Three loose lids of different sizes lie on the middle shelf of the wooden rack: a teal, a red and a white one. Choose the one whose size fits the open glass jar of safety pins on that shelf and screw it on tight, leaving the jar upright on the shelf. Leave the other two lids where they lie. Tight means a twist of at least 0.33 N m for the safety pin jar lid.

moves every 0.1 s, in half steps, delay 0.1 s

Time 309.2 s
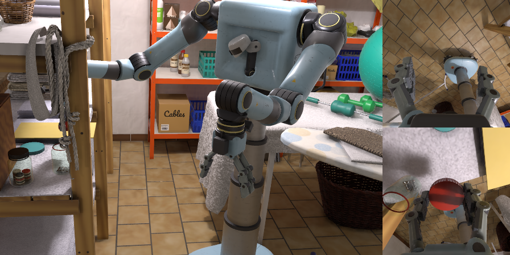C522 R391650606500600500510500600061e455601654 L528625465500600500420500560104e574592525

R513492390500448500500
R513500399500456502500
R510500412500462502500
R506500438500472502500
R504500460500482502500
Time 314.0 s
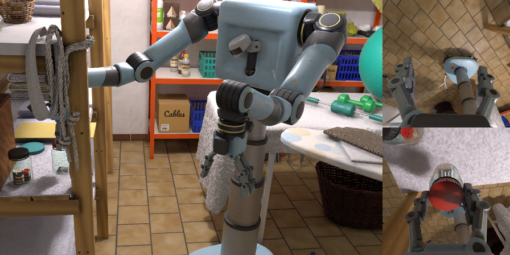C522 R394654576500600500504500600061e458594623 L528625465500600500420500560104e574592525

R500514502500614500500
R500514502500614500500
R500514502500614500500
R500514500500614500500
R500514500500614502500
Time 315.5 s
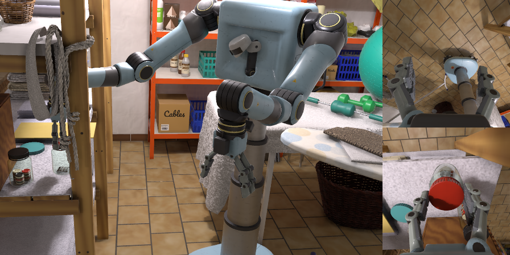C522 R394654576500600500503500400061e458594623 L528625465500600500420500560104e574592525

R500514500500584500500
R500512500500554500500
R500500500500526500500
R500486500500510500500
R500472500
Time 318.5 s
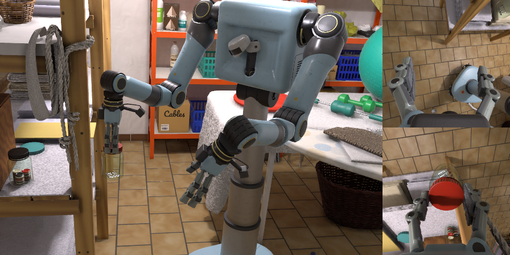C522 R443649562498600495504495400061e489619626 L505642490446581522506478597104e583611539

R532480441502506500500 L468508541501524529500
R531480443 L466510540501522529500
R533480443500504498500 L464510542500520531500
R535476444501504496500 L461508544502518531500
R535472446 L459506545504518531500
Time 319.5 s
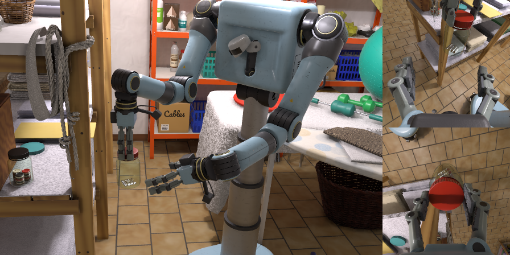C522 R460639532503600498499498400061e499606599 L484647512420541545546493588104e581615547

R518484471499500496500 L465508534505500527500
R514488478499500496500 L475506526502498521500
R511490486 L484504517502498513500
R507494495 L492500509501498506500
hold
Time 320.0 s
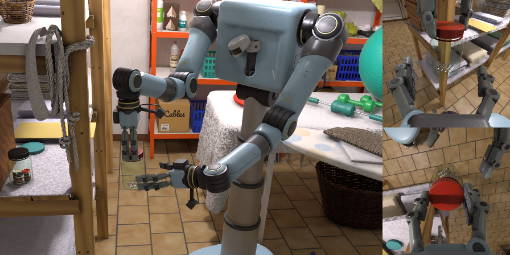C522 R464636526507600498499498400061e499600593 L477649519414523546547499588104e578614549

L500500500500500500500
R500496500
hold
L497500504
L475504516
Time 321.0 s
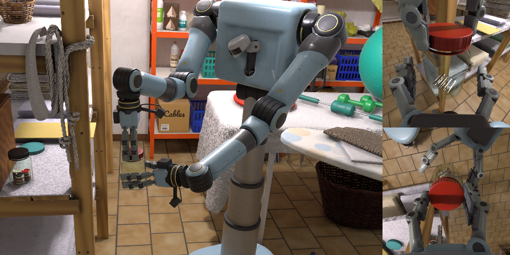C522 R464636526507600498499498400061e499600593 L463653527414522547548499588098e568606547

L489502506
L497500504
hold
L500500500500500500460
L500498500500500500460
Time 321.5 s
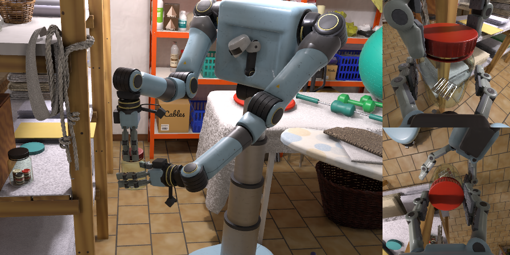C522 R464636526507600498499498400061e499600593 L461653528414522546547499588096e565602545

L500498500500500500460
L502500502500500500461
hold
hold
R500498502500504500500
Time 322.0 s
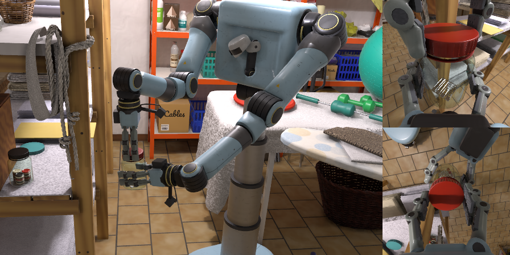C522 R464636526507600498499498400061e499600593 L461653528414522546547499588075e564601545

R500498502502524500500
R498498502502546500500
R498498502502550500500 L504498499500500500500
R498498502502544500500
R498498502502538500500
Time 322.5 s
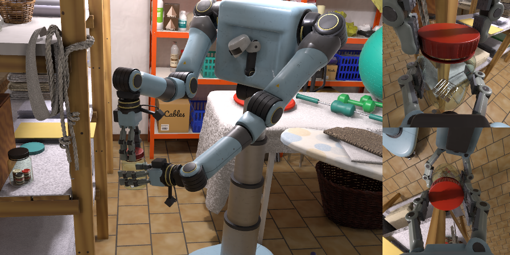C522 R464636526508600498470500404061e499600593 L461653528415523547548499588073e564601545

R498498502502536500500 L502498498
R496498499502532500500
R498498500502528502500
R498500502502522502500
R498500502500518502500
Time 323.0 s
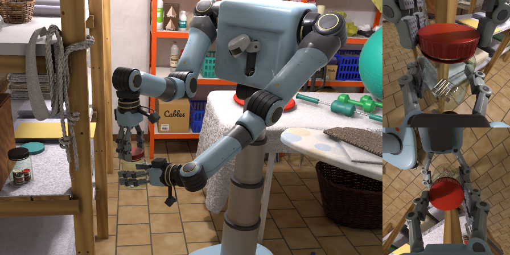C522 R464636526508600498447503415061e499600593 L461653528415523548548498587073e564601544

R496498501500514502500
hold
hold
hold
L502498500500500500500
hold
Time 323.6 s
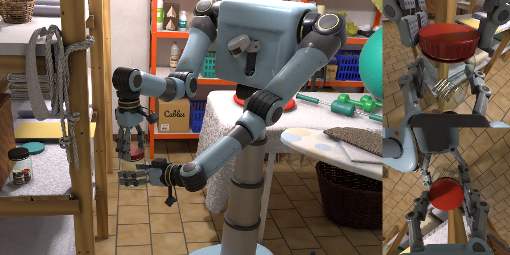C522 R464636526508600498442503419061e499600593 L461653528415523548549498587073e564600544

hold
R498500500 L500500500
L500500500500498502527
hold
hold
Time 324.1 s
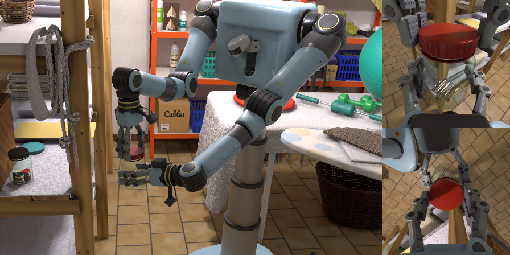C522 R464636526507600498441503419061e499600593 L461653528416523548549498587076e563599543

hold
hold
hold
L502498500
L516494491500498502500
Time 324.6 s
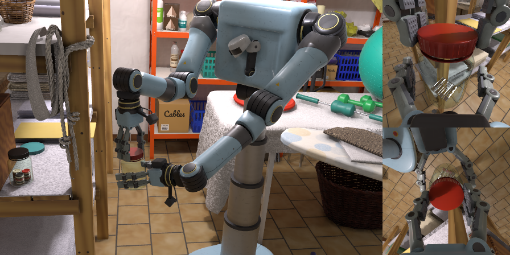C522 R464636526507600498441502420061e499600593 L461653528415523548548498587104e564600544

L539488479
R499498506 L556484472
R489508524499500504500 L568478466
R475520548499500508500 L573478461
R466528573498498512500 L568480466
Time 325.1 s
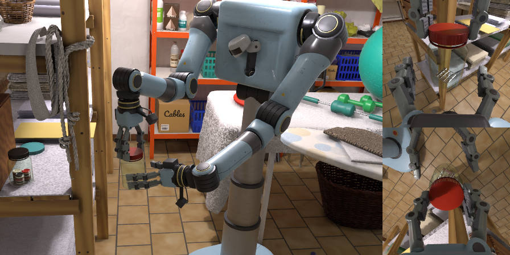C522 R463637528506600498441501420061e499602595 L471650522414523546547499588104e574611549

R461530586497498514500 L553486476
R460532592498498512500 L531492488
R458528594499496508500 L511496496500500500500
R456522591497496506500 L500498500
R452514591497496506500
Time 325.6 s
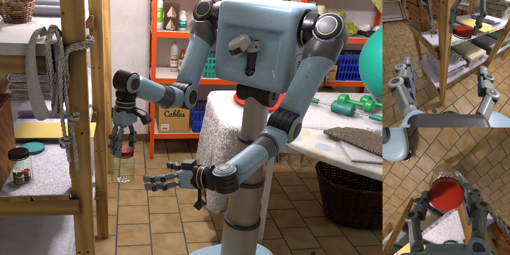C522 R452645549496600494443493418061e499616613 L483647516414523546547498588104e582616548

R448508592
R442502591500502502500
R434498581502510498500
R426494567505518497500
R418492556503526493500
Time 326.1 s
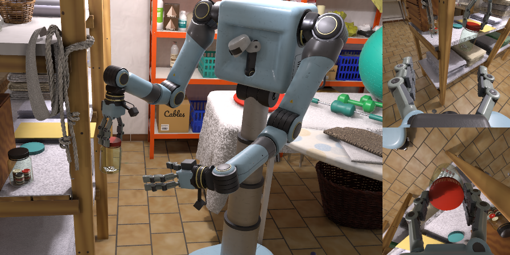C522 R438647573493600492442490419061e486621636 L482647516414523546547498588104e582616548

R411488548502532490500
R405486537496540487500
R406490523491546484500
R413496506489550482500
R422500491491554484500
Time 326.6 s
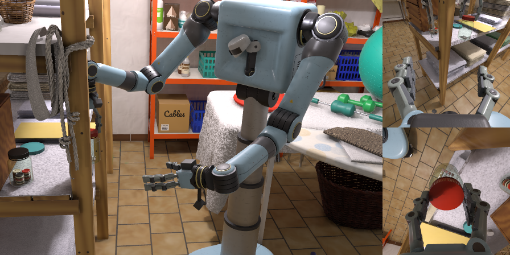C522 R414646584504600492419498442061e465610644 L482647516414523546547498588104e582616548

R431508477500556490500
R439516470509552498500
R455518469515536507500
R472516474518518514500
R485512483516506513500
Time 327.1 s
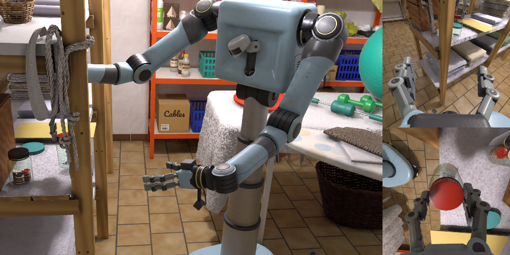C522 R396649579508599492402506483061e457596631 L482647516414523546547498588104e582616549

R492508488510502510500
R497508493505500507500
R500510498
R504510499
R502506498500500500500
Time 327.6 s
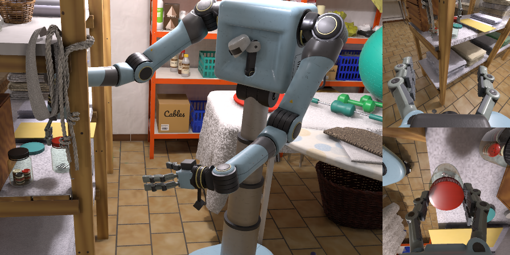C522 R394653576500600500401500486061e458594624 L482647516414523546547498588104e582616548

R502504500
R502502500
hold
hold
R502504502500500500525
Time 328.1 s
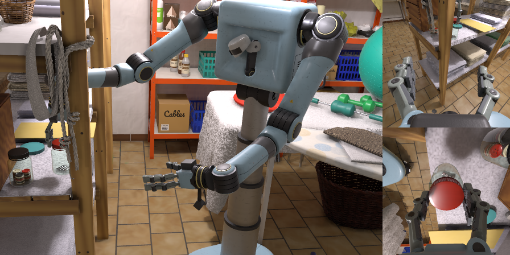C522 R394654576500600500401500486061e458594624 L482647516414523546547498588104e582616548

hold
hold
hold
R500498500
hold
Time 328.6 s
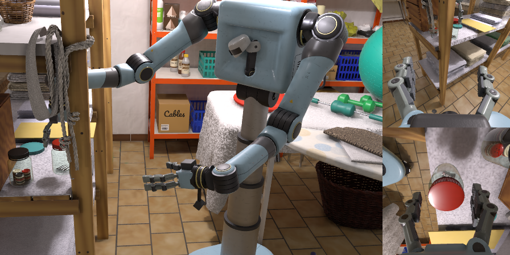C522 R394655576500600500401500486086e458595624 L482647516414523546547498588104e582616548

R502480500
R504450503
R519438516
R550454536
R575476555500500498500
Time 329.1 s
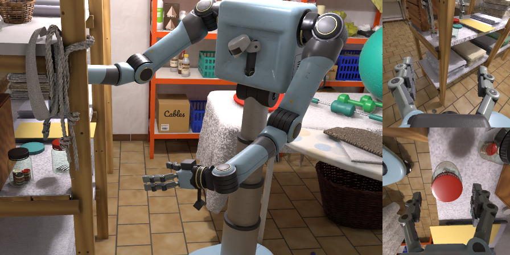C522 R396647577499600500401499487086e458596627 L482647516414523547547498588104e582616548

R584490561
R579498556
R566502547
R545502533
R521502516
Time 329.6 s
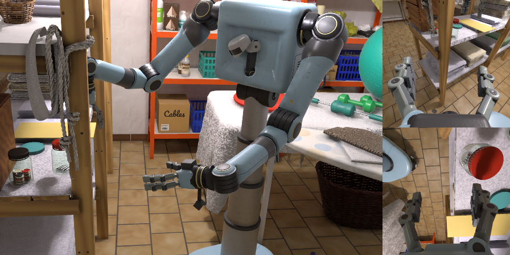C522 R415644591499600500401499486086e466611648 L482647516414523547548498588104e582616548

R505500505
hold
hold
hold
hold
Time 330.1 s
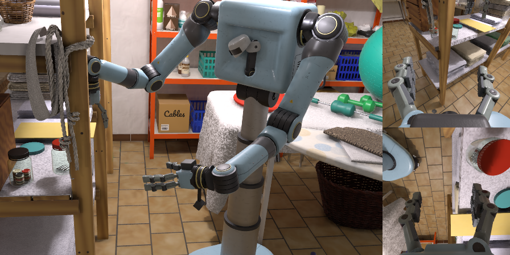C522 R417644593500600500401500487086e466611651 L482647516414523546547498588104e582616548

hold
hold
hold
hold
hold
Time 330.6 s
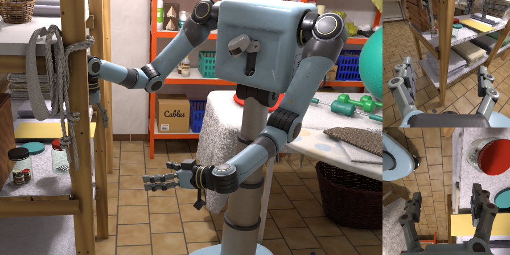C522 R417644593500600500401500487086e466611651 L482647516414523546547498588104e582616548

hold
hold
hold
hold
hold
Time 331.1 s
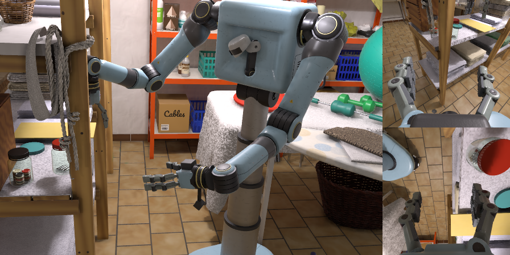C522 R417644593500600500401500487086e466611651 L482647516414523546547498588104e582616548

done
